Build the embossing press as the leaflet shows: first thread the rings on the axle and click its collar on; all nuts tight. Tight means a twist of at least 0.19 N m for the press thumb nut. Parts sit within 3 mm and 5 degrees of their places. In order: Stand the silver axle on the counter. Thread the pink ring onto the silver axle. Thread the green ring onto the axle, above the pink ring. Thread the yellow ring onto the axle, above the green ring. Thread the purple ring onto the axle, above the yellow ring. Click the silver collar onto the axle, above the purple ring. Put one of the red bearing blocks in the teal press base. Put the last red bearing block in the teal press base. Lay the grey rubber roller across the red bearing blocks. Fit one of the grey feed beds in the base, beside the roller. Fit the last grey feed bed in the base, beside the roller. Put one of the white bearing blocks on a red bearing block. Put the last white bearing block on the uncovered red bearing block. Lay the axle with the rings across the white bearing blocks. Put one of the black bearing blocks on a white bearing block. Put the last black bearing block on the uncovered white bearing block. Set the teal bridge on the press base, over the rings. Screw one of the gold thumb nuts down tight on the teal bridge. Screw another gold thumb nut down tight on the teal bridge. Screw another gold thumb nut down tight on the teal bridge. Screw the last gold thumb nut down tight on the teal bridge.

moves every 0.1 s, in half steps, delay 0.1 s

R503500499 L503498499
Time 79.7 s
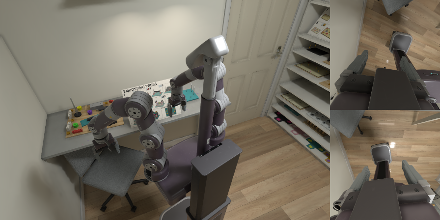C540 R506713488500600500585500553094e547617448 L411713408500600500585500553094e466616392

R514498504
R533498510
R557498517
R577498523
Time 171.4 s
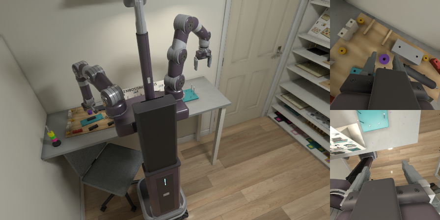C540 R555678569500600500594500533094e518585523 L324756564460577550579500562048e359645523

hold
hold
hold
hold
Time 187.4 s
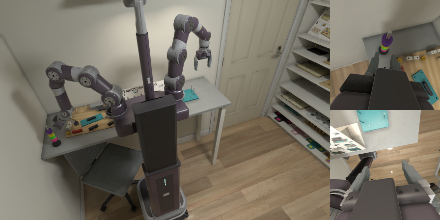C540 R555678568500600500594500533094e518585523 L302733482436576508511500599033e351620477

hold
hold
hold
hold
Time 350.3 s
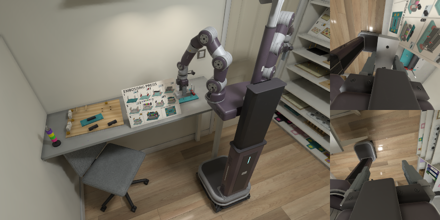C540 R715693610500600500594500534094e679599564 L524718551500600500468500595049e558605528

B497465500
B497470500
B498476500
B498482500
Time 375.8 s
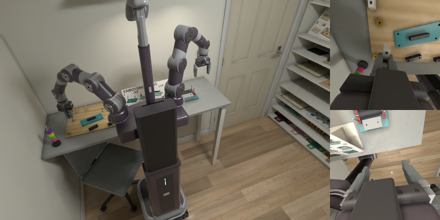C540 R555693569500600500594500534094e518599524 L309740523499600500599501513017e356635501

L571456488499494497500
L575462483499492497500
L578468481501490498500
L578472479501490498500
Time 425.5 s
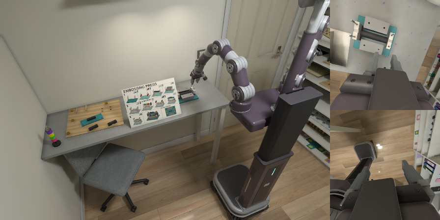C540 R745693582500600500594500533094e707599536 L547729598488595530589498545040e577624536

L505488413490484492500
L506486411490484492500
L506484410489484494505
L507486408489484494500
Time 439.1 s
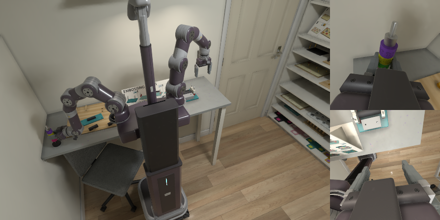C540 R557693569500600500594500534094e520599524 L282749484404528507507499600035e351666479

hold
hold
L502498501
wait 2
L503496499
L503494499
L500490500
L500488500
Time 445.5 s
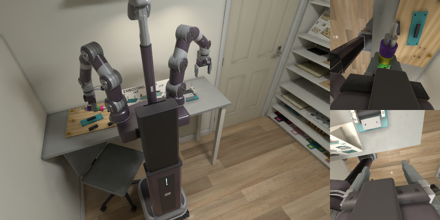C540 R557693570500600500594500534094e520599524 L366716510500600500467500594035e399602486

hold
hold
B500499500
B500498500
B500498500
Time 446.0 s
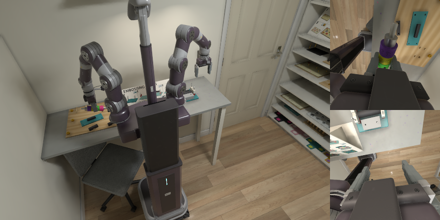C540 R557693570500600500594500534094e520599524 L366716510500600500467500594035e399602486

B500497500
B499497500
B499497500
B500497500
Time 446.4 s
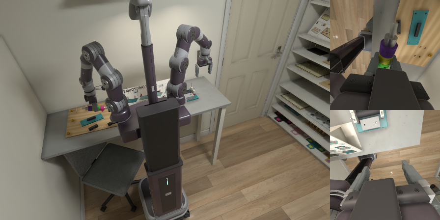C540 R559693570500600500594500534094e522599524 L367716510500600500467500594035e401602486

B500496500
B499496500
B499496500
B500496500
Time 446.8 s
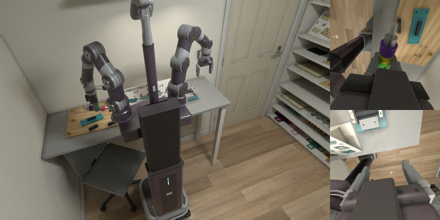C540 R560693570500600500594500534094e523599525 L369716510500600500467500594035e402602487

B500495500
B499495500
B499495500
B500495500
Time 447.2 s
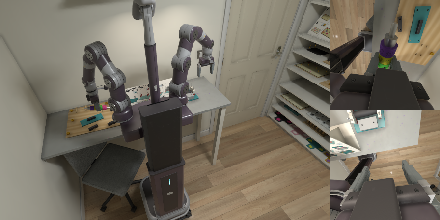C540 R562693571500600500594500534094e525599525 L371716511500600500467500594035e404602487

B500495500
B499495500
B499495500
B500494500
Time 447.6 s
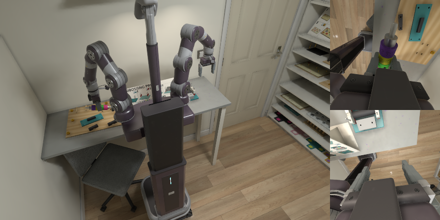C540 R564693571500600500594500534094e528599526 L373716512500600500467500594035e406602488

B500494500
B499495500
B499495500
B500495500
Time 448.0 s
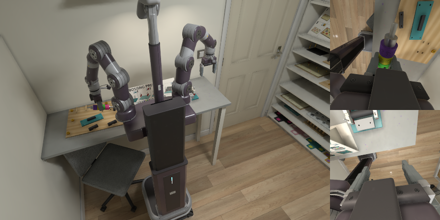C540 R567693572500600500594500534094e530599526 L376716512500600500467500594035e409602488

B500495500
B499495500
B499495500
B500496500
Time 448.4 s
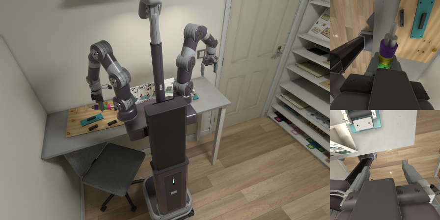C540 R569693573500600500594500534094e532599527 L378716513500600500467500594035e411602489

B500496500
B499496500
B499496500
B500497500
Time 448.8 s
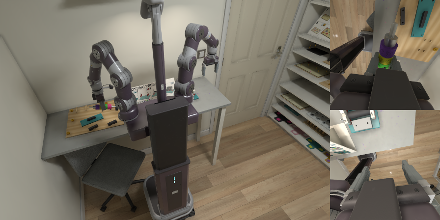C540 R571693573500600500594500534094e534599527 L379716513500600500467500594035e413602489

B500497500
B500497500
hold
B500499500
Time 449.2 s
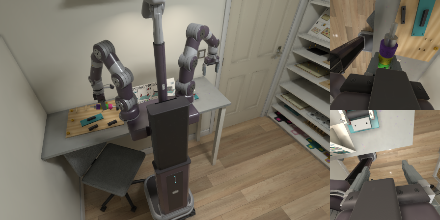C540 R572693573500600500594500534094e535599528 L380716513500600500467500594035e414602490

B499498500
hold
hold
hold
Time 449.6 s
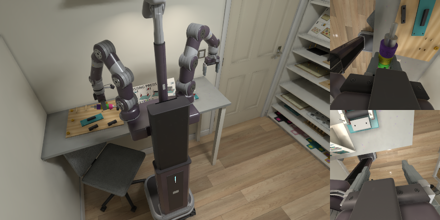C540 R572693573500600500594500534094e535599528 L381716513500600500467500594035e414602489

hold
B500499500
hold
B500499500
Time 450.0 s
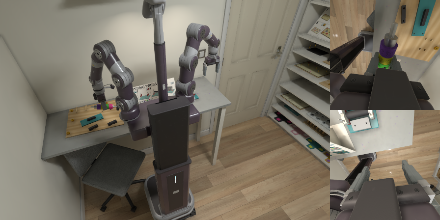C540 R572693573500600500594500534094e536599528 L381716513500600500467500594035e415602490

B500498500
hold
B500498500
B500497500
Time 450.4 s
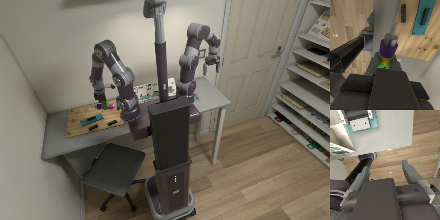C540 R573693574500600500594500534094e536599528 L382716514500600500467500594035e415602490

B500496500
B499496500
B499496500
B500496500
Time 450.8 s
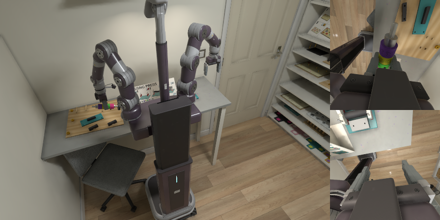C540 R575693574500600500594500534094e538599528 L384716514500600500467500594035e417602490

B500496500
B499496500
B499495500
B500495500
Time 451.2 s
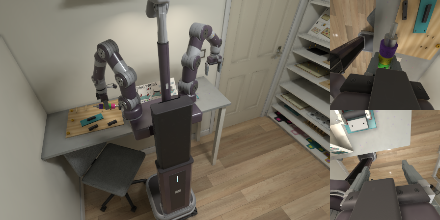C540 R577693574500600500594500534094e540599529 L385716514500600500467500594035e419602491

B500495500
B499495500
B499495500
B500495500
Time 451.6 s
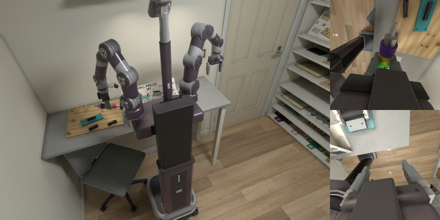C540 R579693575500600500594500534094e542599529 L388716515500600500467500594035e421602491

B500494500
B499494500
B499495500
B499495500
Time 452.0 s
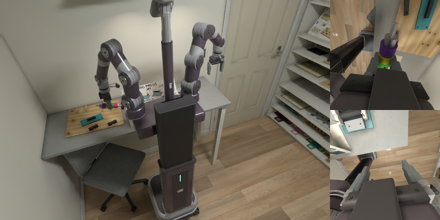C540 R581693576500600500594500534094e544599530 L390716516500600500467500594035e423602492

B500495500
B500495500
B499495500
B499495500
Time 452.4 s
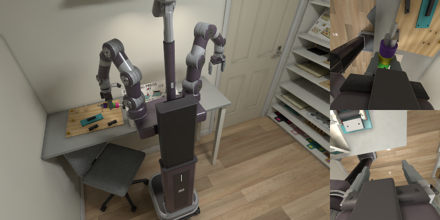C540 R583693576500600500594500534094e547599530 L392716516500600500467500594035e426602492

B500496500
B500496500
B499496500
B499497500
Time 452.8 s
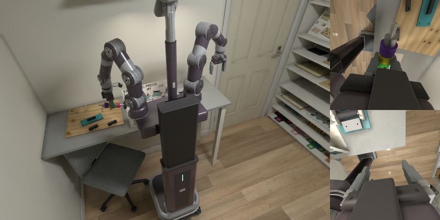C540 R585693577500600500594500534094e548599531 L394716517500600500467500594035e427602493

B500497500
B500497500
B500497500
hold
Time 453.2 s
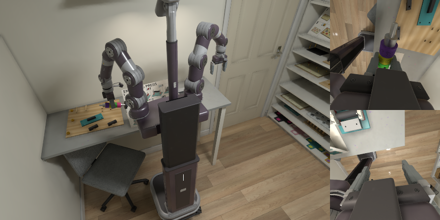C540 R587693577500600500594500534094e550599531 L395716517500600500467500594035e429602493

B500498500
hold
hold
hold
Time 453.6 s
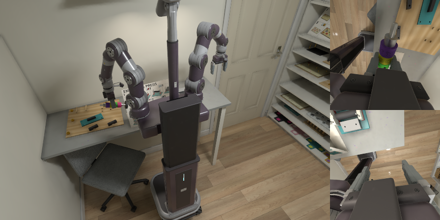C540 R587693577500600500594500534094e550599531 L396716517500600500467500594035e429602493

hold
B500499500
hold
hold
B499499500
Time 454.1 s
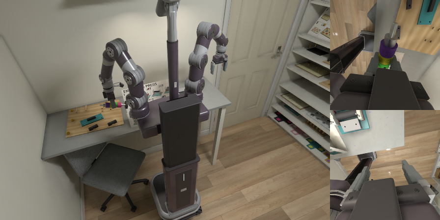C540 R587693577500600500594500534094e550599532 L396716517500600500467500594035e429602493

B499498500
B500497500
B500497500
B500497500
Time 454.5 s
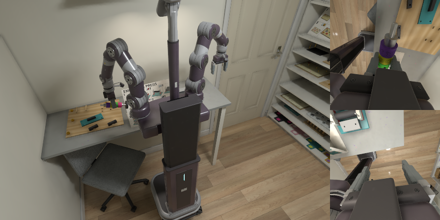C540 R588693577500600500594500534094e551599532 L397716517500600500467500594035e430602493

B500497500
B500496500
B499496500
B499496500
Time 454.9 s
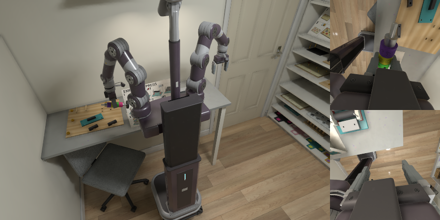C540 R590693578500600500594500534094e553599532 L398716518500600500467500594035e432602494

B500496500
B500495500
B499495500
B499495500
